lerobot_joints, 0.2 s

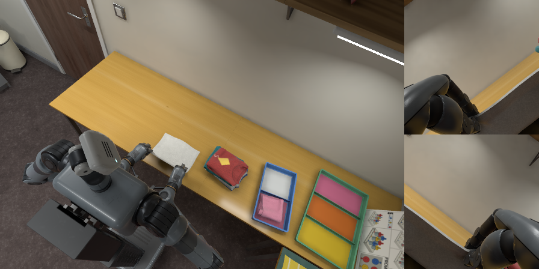R joints -6 56 -66 121 -71 -59 110, 382 -110 905, 61 8 -79, 78 6 62, 0, tips 14 41 124, 24 52 125, 6 54 126, -13 48 121. L joints -24 41 -50 119 -79 -45 101, 382 96 904, 61 -7 -79, -79 5 -61, 0, tips 15 -39 125, 24 -52 125, 6 -51 124, -13 -47 121. Torso joints 739. Base. Camera -33 -331 2115, 48 16 -86, 49 -86 11
{"right_j1.pos": -6.4, "right_j2.pos": 56.0, "right_j3.pos": -65.9, "right_j4.pos": 121.1, "right_j5.pos": -71.0, "right_j6.pos": -59.1, "right_j7.pos": 110.1, "right_grip.pos": 0, "right_thumb_x.pos": 14.3, "right_thumb_y.pos": 41.1, "right_thumb_z.pos": 124.1, "right_index_x.pos": 23.9, "right_index_y.pos": 52.2, "right_index_z.pos": 125.4, "right_middle_x.pos": 5.6, "right_middle_y.pos": 54.0, "right_middle_z.pos": 126.1, "right_ring_x.pos": -12.6, "right_ring_y.pos": 47.5, "right_ring_z.pos": 120.8, "left_j1.pos": -23.6, "left_j2.pos": 40.9, "left_j3.pos": -49.6, "left_j4.pos": 119.0, "left_j5.pos": -79.3, "left_j6.pos": -44.7, "left_j7.pos": 101.3, "left_grip.pos": 0, "left_thumb_x.pos": 15.0, "left_thumb_y.pos": -38.8, "left_thumb_z.pos": 124.5, "left_index_x.pos": 23.9, "left_index_y.pos": -52.3, "left_index_z.pos": 125.5, "left_middle_x.pos": 5.6, "left_middle_y.pos": -51.1, "left_middle_z.pos": 124.3, "left_ring_x.pos": -12.6, "left_ring_y.pos": -47.4, "left_ring_z.pos": 120.7, "t1.pos": 738.7, "forward.pos": 0.0, "left.pos": 0.0, "turn_left.pos": 0.0}

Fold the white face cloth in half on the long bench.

{"right_j1.pos": -5.1, "right_j2.pos": 56.4, "right_j3.pos": -64.1, "right_j4.pos": 124.6, "right_j5.pos": -61.7, "right_j6.pos": -57.9, "right_j7.pos": 103.4, "right_grip.pos": 0, "right_thumb_x.pos": 23.5, "right_thumb_y.pos": 81.6, "right_thumb_z.pos": 101.2, "right_index_x.pos": 22.0, "right_index_y.pos": 28.4, "right_index_z.pos": 112.7, "right_middle_x.pos": 5.6, "right_middle_y.pos": 39.1, "right_middle_z.pos": 117.7, "right_ring_x.pos": -12.1, "right_ring_y.pos": 47.2, "right_ring_z.pos": 120.5, "left_j1.pos": -22.6, "left_j2.pos": 39.1, "left_j3.pos": -48.6, "left_j4.pos": 122.4, "left_j5.pos": -67.5, "left_j6.pos": -44.5, "left_j7.pos": 89.3, "left_grip.pos": 0, "left_thumb_x.pos": 23.3, "left_thumb_y.pos": -80.8, "left_thumb_z.pos": 101.4, "left_index_x.pos": 21.9, "left_index_y.pos": -25.8, "left_index_z.pos": 112.2, "left_middle_x.pos": 5.6, "left_middle_y.pos": -40.2, "left_middle_z.pos": 118.3, "left_ring_x.pos": -13.1, "left_ring_y.pos": -47.9, "left_ring_z.pos": 120.5, "t1.pos": 738.7, "forward.pos": 0.0, "left.pos": 0.0, "turn_left.pos": 0.0}
